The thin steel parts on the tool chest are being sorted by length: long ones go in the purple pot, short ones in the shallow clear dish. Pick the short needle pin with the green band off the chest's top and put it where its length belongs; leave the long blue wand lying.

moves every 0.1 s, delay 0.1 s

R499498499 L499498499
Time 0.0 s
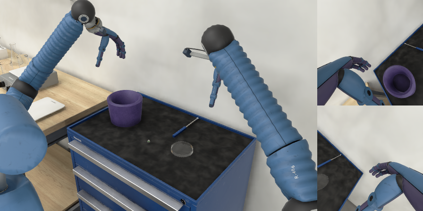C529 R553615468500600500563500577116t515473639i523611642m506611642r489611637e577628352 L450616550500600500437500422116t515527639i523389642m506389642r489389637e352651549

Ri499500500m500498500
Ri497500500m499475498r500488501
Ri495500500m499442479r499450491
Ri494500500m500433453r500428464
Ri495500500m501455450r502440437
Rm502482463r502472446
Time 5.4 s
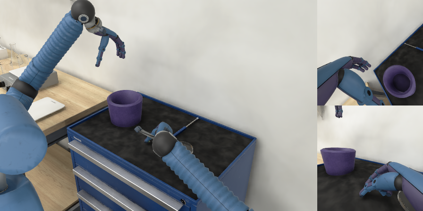C529 R492683505453570554552473581006t516525644i515558642m506535580r491532571e578691365 L450615550500600500437500422116t515527639i523389642m506389642r489389637e352651549

hold
Rt499504500i500497500
Rt499505499i500496500
Ri500496500
Rt499505499i500495500
Rt499505499i500495500
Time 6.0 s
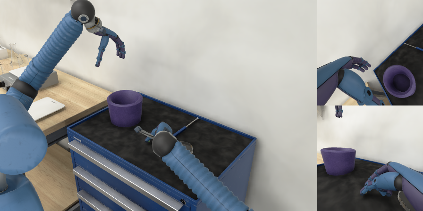C529 R492683505453570554552473581000t516530644i515554642m506535580r491532571e578691366 L450616550500600500437500422116t515527639i523389642m506389642r489389637e352651549

Rt499505499i500495500
Rt499505499i500495500
Rt498500500i499498500
Rt498501500i500498499m500499499r500500499
Rm500499498r500500498
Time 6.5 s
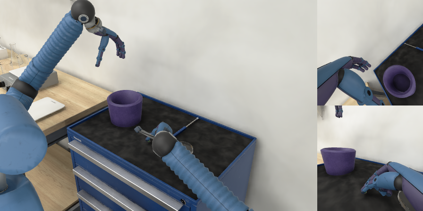C529 R492683505453570554552473581000t516534644i515549643m506535581r491532571e578691366 L450616550500600500437500422116t515527639i523389642m506389642r489389637e352651549

R499497499t499504500m500500497
R500495499r500500498
R501493498
R502490498i500498499
R504488497e502491497
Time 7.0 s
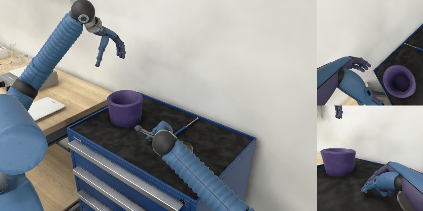C529 R492681505453570554552473581000t516535644i515549642m506535579r491532568e578690366 L450616550500600500437500422116t515527639i523389642m506389642r489389637e352651549

R507487496500499500500
R511487494
R514489492
R516491492
R515493492
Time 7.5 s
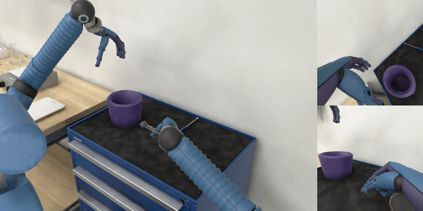C529 R497676502453570553551473581000t516534644i515549642m506535579r491532568e579685361 L450616550500600500437500422116t515527639i523389642m506389642r489389637e351651549

R510496494
hold
R500498499
hold
hold
R504498497
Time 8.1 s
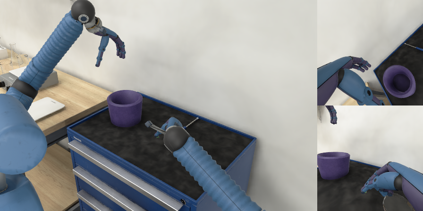C529 R501675501453570553551473581000t516534644i515549642m506535579r491532568e580684357 L450616550500600500437500422116t515527639i523389642m506389642r489389637e352651549

R511498494
R520498490
R526497488499500501500
R529498486
R530499486500500500500
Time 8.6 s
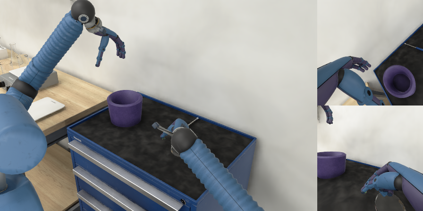C529 R508675498453570553551473582000t516534644i515549642m506535579r491532568e581683349 L450615550500600500437500422116t515527639i523389642m506389642r489389637e352651549

R528501487
R524503489
R519506491
R515508492e500500483
R510510495
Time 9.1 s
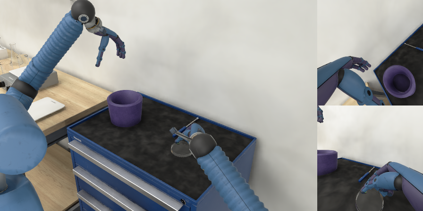C529 R522676492452570553551473582000t516534644i515549642m506535579r491532568e581682336 L450615550500600500437500422116t515527639i523389642m506389642r489389637e351651549

R506509497
R502508498
R500505499
hold
hold
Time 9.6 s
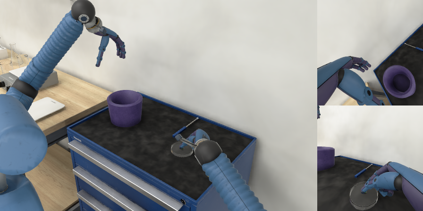C529 R526682490452570553551473582000t516534644i515549642m506535579r491532568e581683332 L450615550500600500437500422116t515527639i523389642m506389642r489389637e352651549

R499499499
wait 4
R498498500
hold
hold
hold
Rt499501500i500499500m500499499
Rt501500500i500499500m500500499
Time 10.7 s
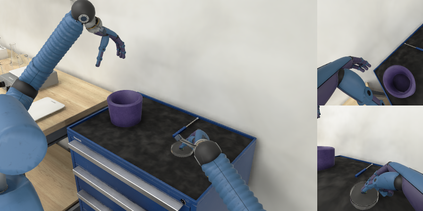C529 R525682490453570553551473582000t516534644i515549642m506535579r491532568e581683332 L450615550500600500437500422116t515527639i523389642m506389642r489389637e352651549

Rt500499500i500501500m500500499
Rm500500499
Rt499499500i500502500
Rt499498500i500502500
Rt499495501i500506500m500500499
